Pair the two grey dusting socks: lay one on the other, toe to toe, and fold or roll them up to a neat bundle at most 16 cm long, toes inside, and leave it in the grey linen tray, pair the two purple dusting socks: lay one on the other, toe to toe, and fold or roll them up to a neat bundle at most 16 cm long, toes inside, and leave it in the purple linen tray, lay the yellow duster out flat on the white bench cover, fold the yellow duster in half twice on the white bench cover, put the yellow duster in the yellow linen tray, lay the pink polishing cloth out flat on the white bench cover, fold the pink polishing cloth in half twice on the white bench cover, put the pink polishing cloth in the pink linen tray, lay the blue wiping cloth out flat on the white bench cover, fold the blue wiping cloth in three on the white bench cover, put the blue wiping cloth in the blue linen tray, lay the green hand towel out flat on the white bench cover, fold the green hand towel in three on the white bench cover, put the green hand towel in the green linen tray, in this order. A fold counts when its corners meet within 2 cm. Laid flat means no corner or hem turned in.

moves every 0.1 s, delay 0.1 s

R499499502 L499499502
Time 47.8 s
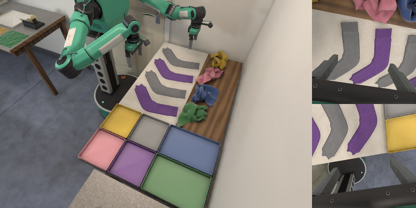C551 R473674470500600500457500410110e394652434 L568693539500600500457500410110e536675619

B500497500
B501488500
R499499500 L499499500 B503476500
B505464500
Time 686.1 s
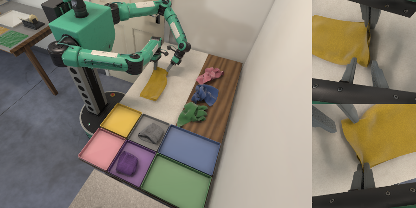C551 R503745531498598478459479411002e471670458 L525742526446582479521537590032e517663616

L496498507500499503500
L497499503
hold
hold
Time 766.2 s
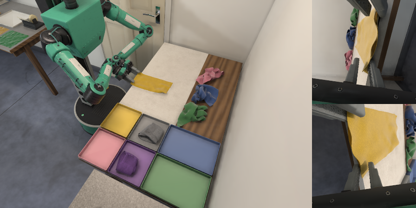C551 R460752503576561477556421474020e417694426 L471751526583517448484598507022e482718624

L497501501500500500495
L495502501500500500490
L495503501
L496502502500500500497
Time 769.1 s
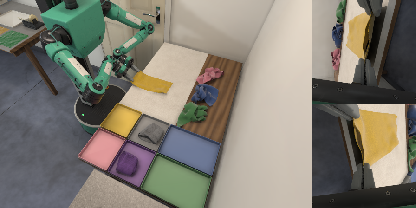C551 R460746503571567480561426471002e417689423 L471746527574546452458589520002e487711626

R501485499502500504500 L501484500507500515500
R500486499502500504500 L501485500506500514500
R500489500502500503500 L500487499505500511500
R501492500501500502500 L500490499504500509500
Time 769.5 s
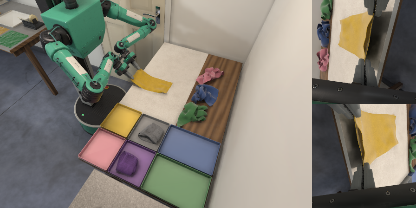C551 R461741502567572482566431470002e417685422 L472740526564563456442577527002e490706626

L499494500503500505500
hold
R499499500 L499499500
hold
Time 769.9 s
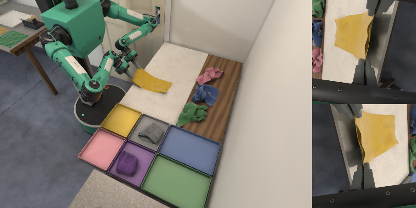C551 R461739502566573482567432469002e417684421 L472737526558570459436571530002e491704625

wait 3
R499500499
hold
hold
R499499500
hold
R499497500501500501500 L499497500500500501500
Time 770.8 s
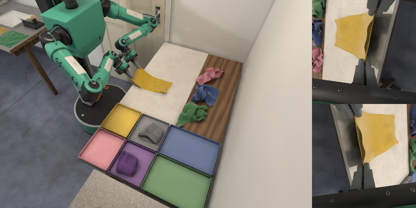C551 R461739502566573482567432469002e416684421 L472737526558570459436571530002e491704625

R499493500501500503500 L499494500501500503500
R499489500502500504500e501489497 L500489500502500504500
R499486501502500505500e501487496 L500487500503500505500
R499484500503500506500e499486495 L500485499503500507500
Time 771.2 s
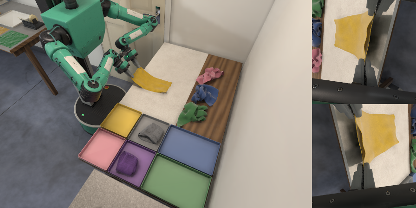C551 R461736502563576484570436468002e417680420 L472735526555573460433567531002e493701625

R499481500503500507500 L500481498504500508500
R499480500504500507500 L500479499504500508500
R499477501504500508500 L500477499505499509500
R498477501504500508500 L499477500505500510500e508481494
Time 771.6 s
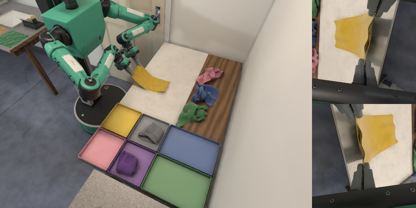C551 R461730502556582487575443465002e416676418 L472728526548580464427559534002e495697623

R498475500504500509500 L499475501505500510500
R498474500504500509500 L499474502505500510500
R498473501504500509500 L498473501505500510500
R497474501504500510500 L498472501505500510500
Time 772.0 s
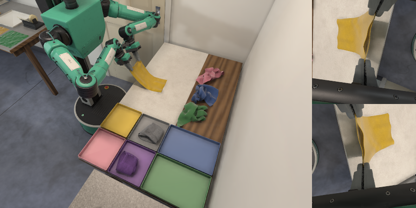C551 R461720502545589492581455462002e416669416 L472718526535589470419545538002e498690620

R497474501505500510500 L497473501505500509500e507480493
R495474502505500509500 L495474501504500509500e508473495
R493474503504500509500 L493475502504500509500e508467497
R491476504504500509500 L491476503504500509500e506466499
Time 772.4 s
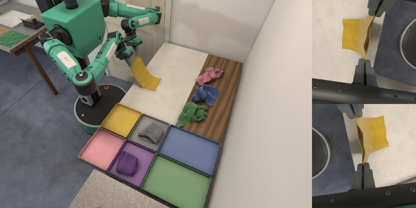C551 R460709502532595498586470460002e415662415 L471707526523594476414531541002e501681617

R491477505503500508500 L490476504504500508500e505471499
R490479505503500506500 L489477505503500507500
R489481505503500505500 L488480505503500506500e502484496
R489482505502501505500 L489482505503500505500e502478500
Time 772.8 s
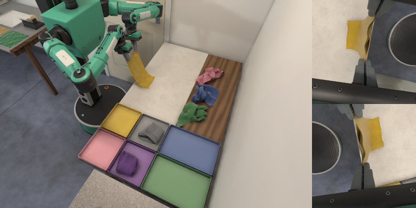C551 R456700504521598503589482459002e416658415 L468697528511598481411518542002e503669616

R490484505502500505500 L490484505502500504500e501478502
R492486505502500504500 L491487505502500504500e500487500
R493489504502500503500 L492489504502500504500e500494498
R494493503501500502500 L494492502e501497499
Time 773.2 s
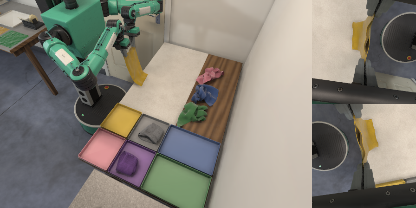C551 R452692506515599507590489458002e416654416 L463690530504599485410510542002e504660616

Re500500500
hold
R499498500
hold
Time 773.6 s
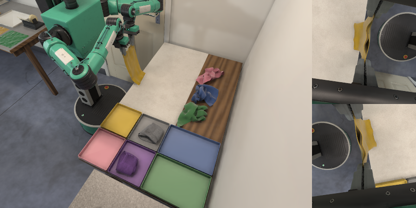C551 R451691507513599507590491458002e416653416 L462689530503599486410509542002e504659616

hold
hold
hold
hold
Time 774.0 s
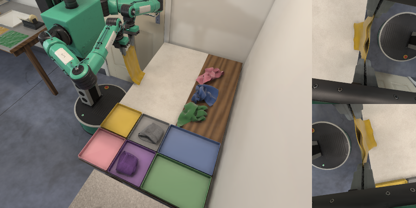C551 R451691507513599507590491458002e416653416 L463689530503599486410509542002e504659616

hold
hold
R498496501 L498496501500500501500
R496493501500500501500 L496493502
R494490502501500502500 L495490502501500502500
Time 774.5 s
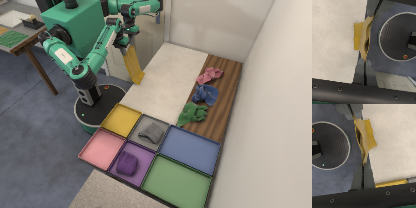C551 R451691507513599507590491458002e416653416 L462689530503599486410508542002e504659616

R493489502501500502500 L493489503501500502500
R492489503501500503500 L492489503501500503500
R491490504501500503500 L491490504501500503500
R490492505501500503500 L490492505502500503500
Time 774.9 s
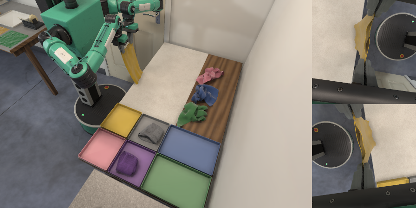C551 R449687508510599508590494458002e417651417 L460685531500599487410505543002e504657616

R489494505502500503500 L489494505502500502500
R490497505 L490496504501500502500
R492498504501500502500 L491497504501500502500
R495499503
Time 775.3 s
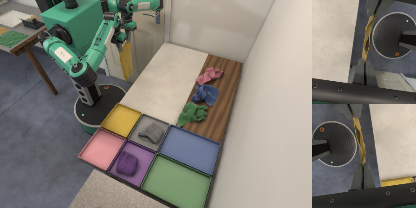C551 R445684510506599510591499458002e417650417 L456682533496599489410501543002e504655615

hold
hold
hold
hold
